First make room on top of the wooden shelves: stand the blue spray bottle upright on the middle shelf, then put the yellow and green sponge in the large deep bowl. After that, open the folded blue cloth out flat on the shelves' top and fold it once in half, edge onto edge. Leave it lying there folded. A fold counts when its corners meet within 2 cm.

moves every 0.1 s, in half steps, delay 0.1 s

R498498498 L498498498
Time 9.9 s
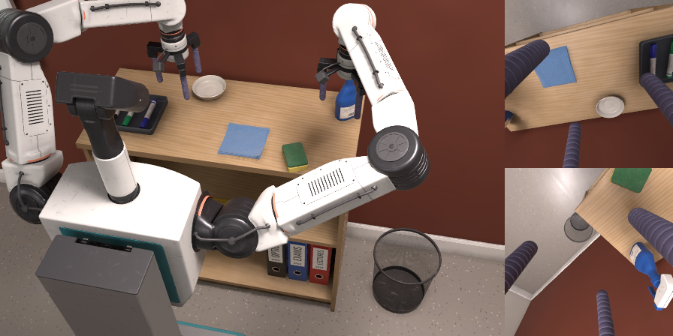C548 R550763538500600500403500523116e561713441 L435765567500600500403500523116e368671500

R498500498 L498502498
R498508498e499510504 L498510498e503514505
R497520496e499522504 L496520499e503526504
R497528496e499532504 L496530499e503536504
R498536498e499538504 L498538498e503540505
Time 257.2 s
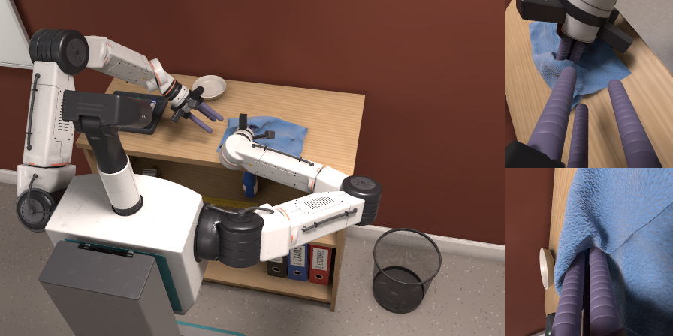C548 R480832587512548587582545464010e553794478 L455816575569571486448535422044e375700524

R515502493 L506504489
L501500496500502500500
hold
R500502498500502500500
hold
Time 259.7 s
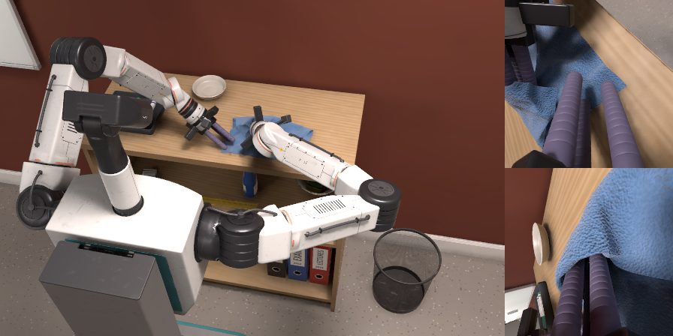C548 R483831592478553582590542496010e562785467 L464832570568571479440536428027e380712533

R502484547
R499480545
R497480546e481498537
R498484547e479502537
R496492550
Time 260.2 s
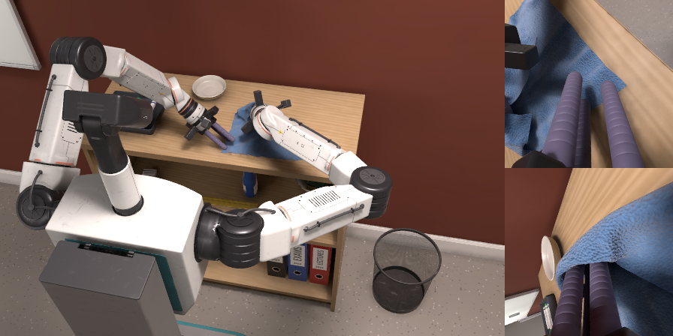C548 R483827606478553582590542496010e558783476 L464832570568571479440536428027e380712533

R492496551500500500500
R492498551
R492500549
R494500548
R493502546
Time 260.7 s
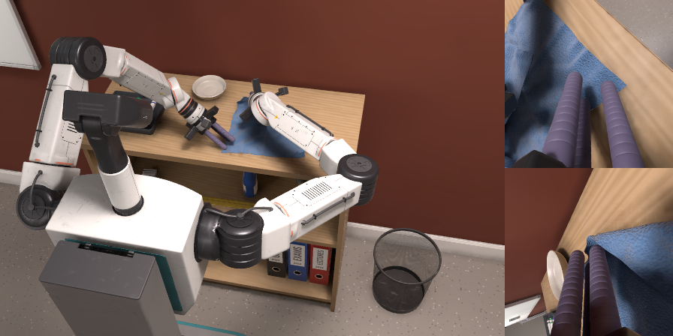C548 R481827621478554581590543496010e551783486 L464832570568571479441536428027e380712532

R495506542
R494506532
R496504521
R498502509
hold
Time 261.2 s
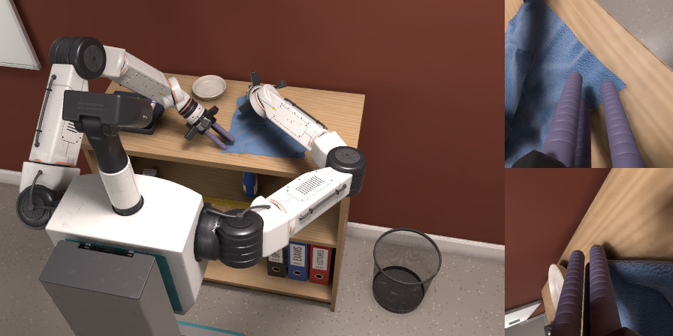C548 R481829630478554582590542496010e544783494 L464832570568571479441536428027e380712532

hold
hold
R505490493502506500500
R514480487504514499500
R525468481508524500500
R532460475511530502503
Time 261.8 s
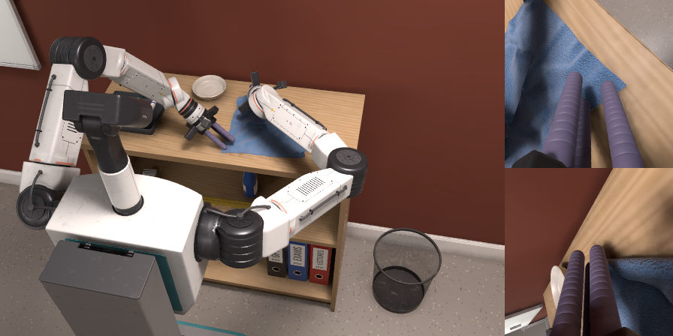C548 R482827629483552583590542492010e545784493 L464832570568571479441536428027e380712532

R535460470509526504500
R536466466504520509514
R539478461498508519500
R540488457493496526511
R543490454490490531500e540492438
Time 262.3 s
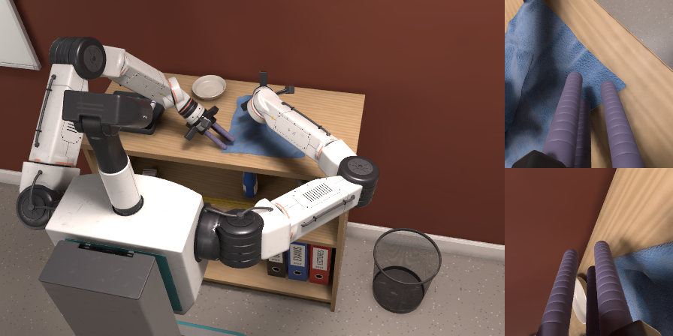C548 R492819620495548588583551477024e552784484 L464832570568571479441536428027e380712533

R543490454490490531510e534502438
R538492457492490528500e527508443
R533492462491490526500e523498452
R531492465493490524511e519498455
R531490465493490524500e516496460
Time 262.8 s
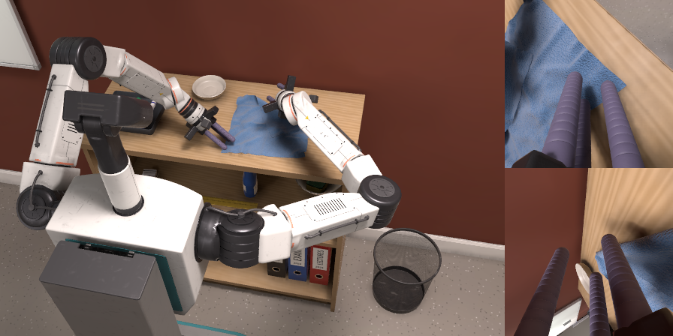C548 R504817609475551582568569478045e562784467 L464832570568571479441536428027e380712533

R531492463493492524511e514498460
R533490462493492524500e511506463
R533490462493490526500e507512466
R536490460491490526511
R540488455490490529500
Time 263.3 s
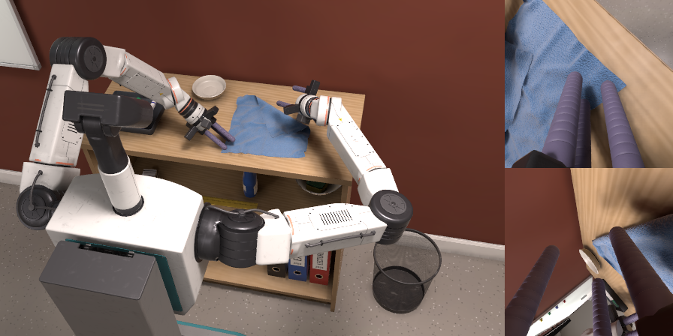C548 R514815599457549576552582477067e566784455 L464832570568571479440536428027e380712533

R539488453490488531511
R539490453492488530500
R532498457493490526500
R516516462495494517500
R502530471498496509500
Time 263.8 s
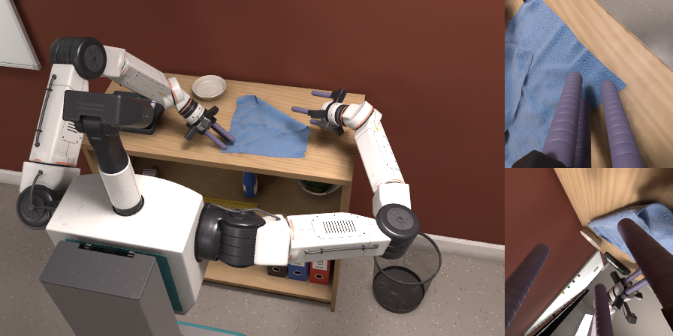C548 R525813586438541567531591473090e568784445 L464832570568571479440536428027e380712533

R495530478e502498489
R491522488498500500503
R490508500
R486504509500500500500
R481502516
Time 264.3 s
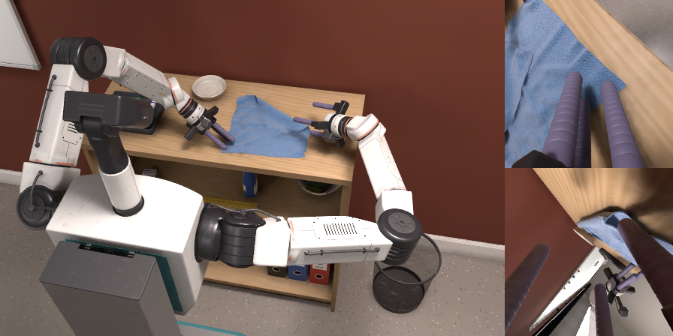C548 R525819582435539565528592472092e568784442 L464832570568571479440536428027e380712533

R477502519
R476500521
R474500522
R472500522
R470498525
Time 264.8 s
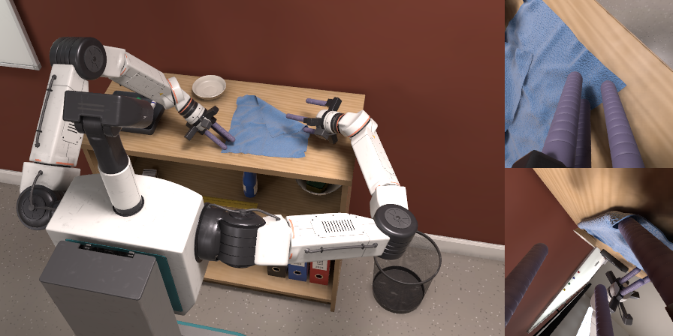C548 R519820588435539565528592472093e567787448 L464832570568571479440536428027e380712533

R470498525
R470498525
R470498525
R471498527
R471496527
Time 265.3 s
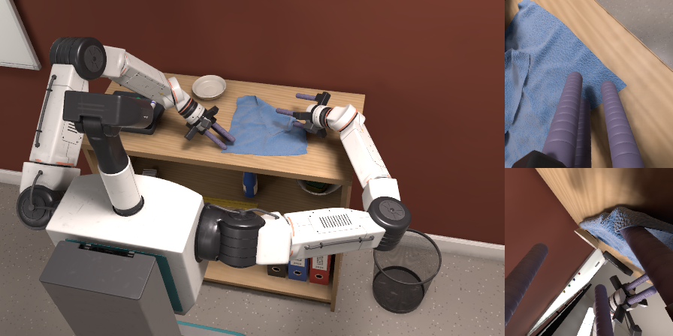C548 R512821595435539565528592472093e565789456 L464832570568571479440536428027e380712533

R477496527
R494498530
R511494532
R524494536
R530494537
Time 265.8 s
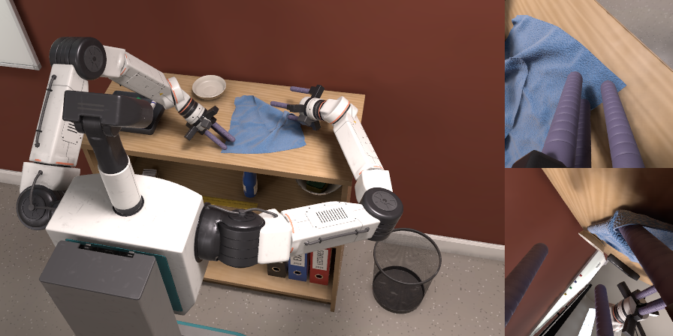C548 R509820603435539565528592472093e561790464 L464832570568571479441536428027e380712533

R535494538
R536496537
R536496537
R536496537
R538498537
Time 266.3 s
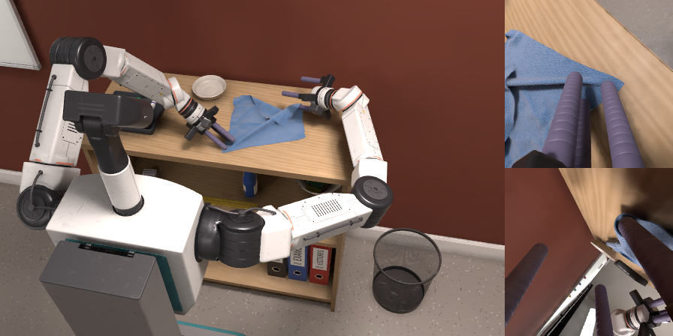C548 R519819615435539565528592472093e556790474 L464832570568571479441536428027e380712532

R539498539
R539498539
R534496534
R526496525
R515498515
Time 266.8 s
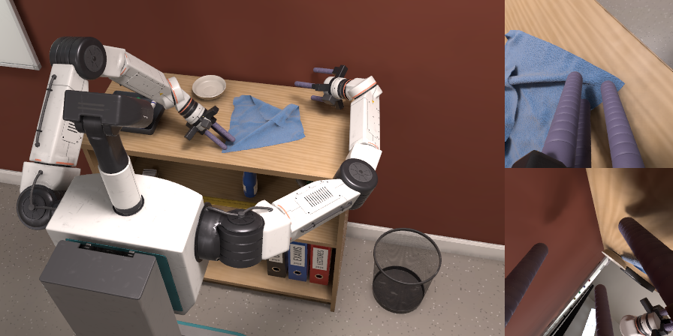C548 R530819625435539565527592473093e548788488 L464832570568571479441536428027e380712532

hold
hold
hold
R497488486500502500497
R493478469500502500490
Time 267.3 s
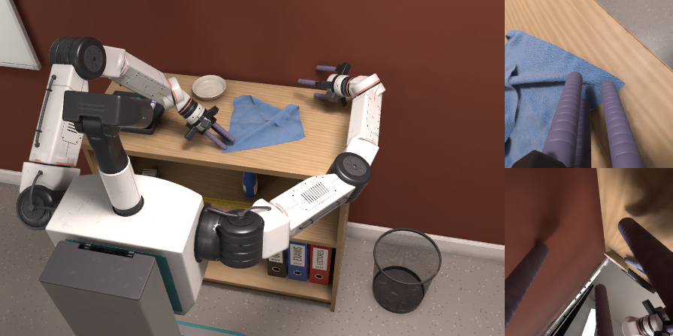C548 R532819627435539565528592473092e545787491 L464832570568571479441536428027e380712532

R485470450
R481464439500498500486
R482468443503492495500
R482480455506484491500
R481490469510476488500
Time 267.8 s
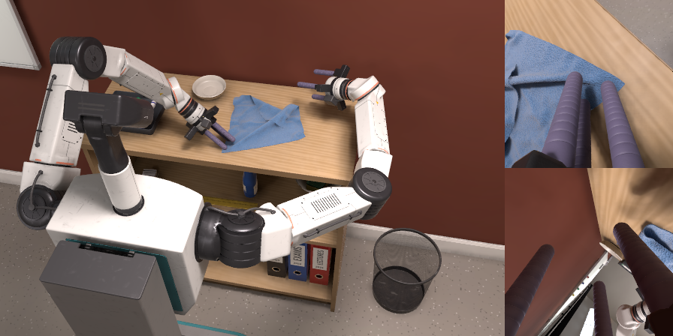C548 R529812615435539565530592474079e557786476 L464832570568571479440536428027e380712533

R483498477511472485497
R485504479511470483500
R485506479511468483500 L498502498
R486504481513468483500
R486504481512470481497
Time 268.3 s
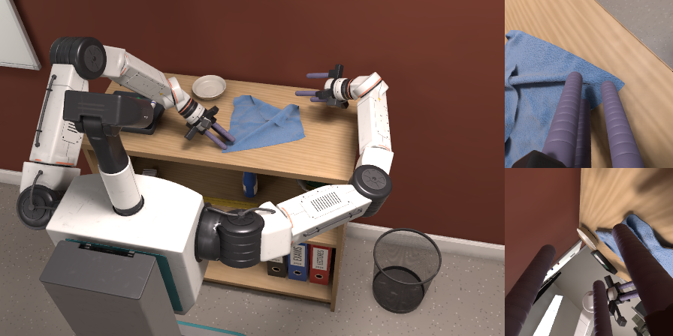C548 R525812608425543551547588494076e556784478 L464832570568571479440536428027e380712532

R485504479510470481500
R487504478511470483500
R488506480513470483500
R488506480512470481497
R488504480510470481500
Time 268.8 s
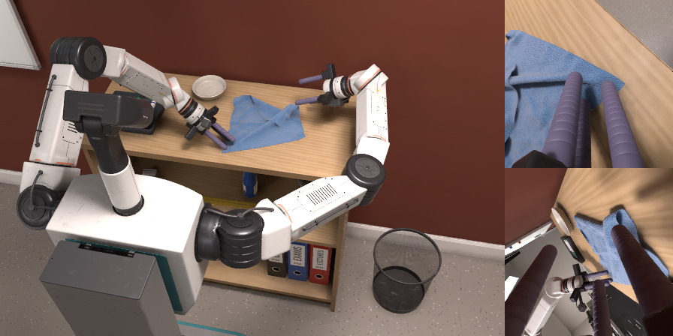C548 R522814603421551534559578520073e553780484 L464832570568571479440536428027e380712532

R488506480511470483500
R488506480513470483500
R488506480512470481496
R488504480512470481500
R490506480510470481500
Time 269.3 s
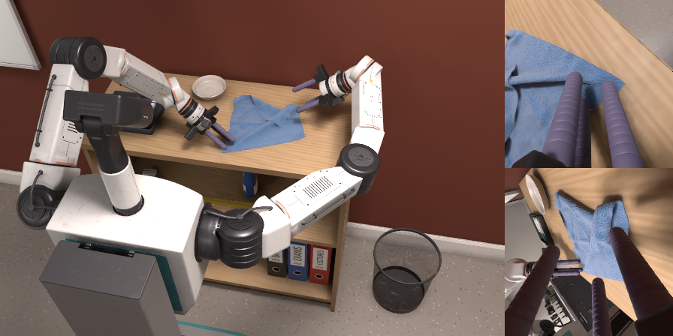C548 R520816598423561518561564546066e550776489 L464832570568571479440536428027e380712532

R490506480511470483500
R490506480513470483497
R490506480512470481500
R490506480510470481500
R490504482511472483500
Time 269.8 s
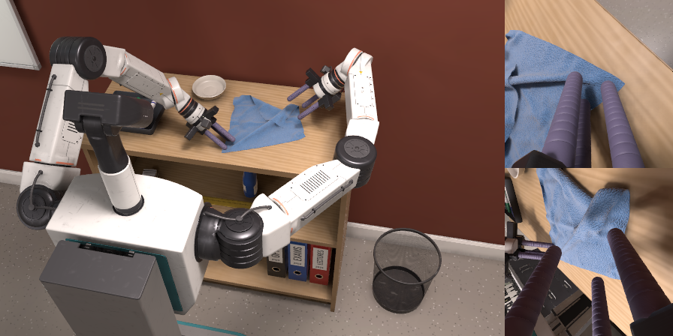C548 R518819593431572505553547570063e548771492 L464832570568571479440536428027e380712532

R492506481513470483497
R494508483513470483500
R492510483511474483500
R493522487507480486500
R496538493505488493500
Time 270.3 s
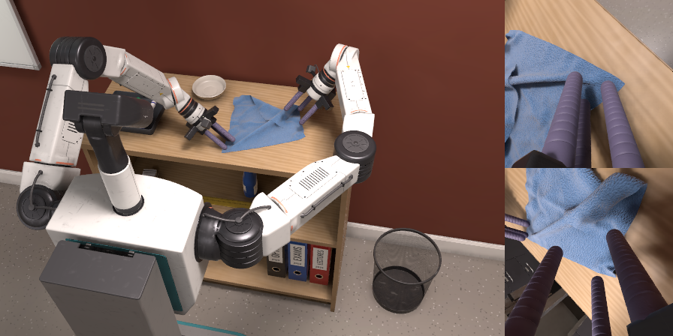C548 R516821588443582496538530588060e549767492 L464832570568571479441536428027e380712532

R497544495
R497536496
R498524498
R496514499
R498506492500502498500
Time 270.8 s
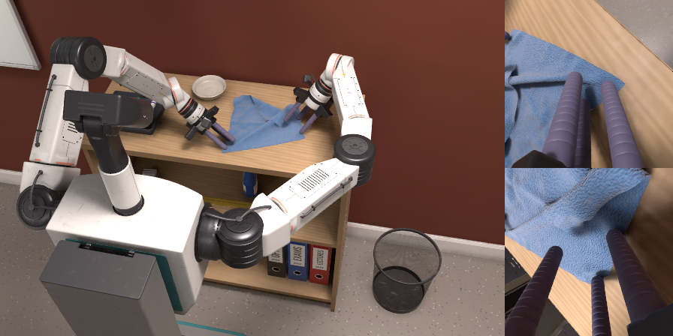C548 R516831587446584495534528590060e548771492 L464832570568571479440536428027e380712532

R501504484500506498500
R502504471500510500500e524520466
R504502460500516500500e534520450
R505502454500518500500
R505502454500518500500
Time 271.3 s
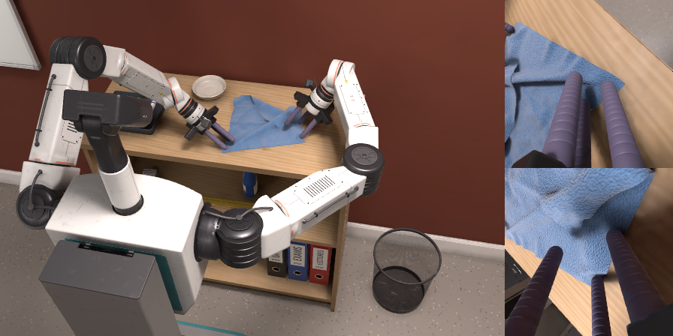C548 R517832582446584499541527587059e554773484 L464832570568571479441536428027e380712533

R503502454498518500500
R502502453498518500500
R500502453500516502500
R500502453500516502500
R502502459498514500500
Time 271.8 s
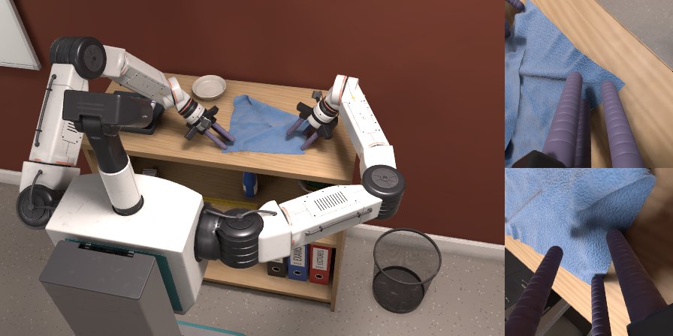C548 R518832570446584508554527580059e563774467 L464832570568571479441536428027e380712533

R499502467498512500500
R498502480
hold
hold
hold
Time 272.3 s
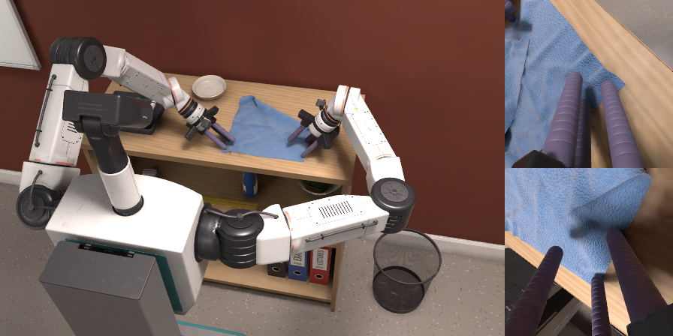C548 R519832563447584513561527575059e567774458 L464832570568571479441536428027e380712533

hold
R498498498 L498498498
R498494498 L498494498500500502506
R497490496500502500500 L500488500501500504500
R495486497 L502486502504498507519
R491488498 L505490503505496515500
R489496496 L507496503506496519530
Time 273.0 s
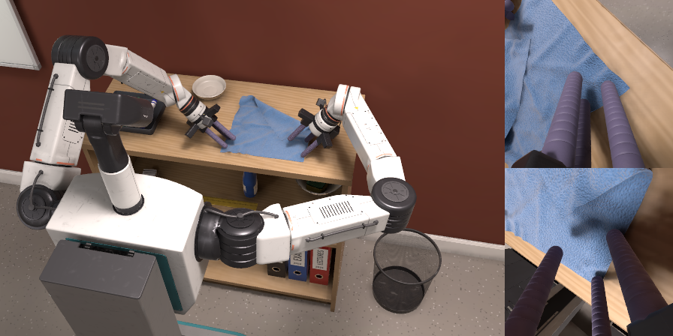C548 R519830563447584513561527574060e567773457 L465831570565573480440534428028e383710530

R491500496500502500500 L509498504506496519500
R491500498 L507500505504496518515
R491502498 L502504502502498512500
R494508499 L500506500e509510502
R496508499 L496508501502500502500e493512514
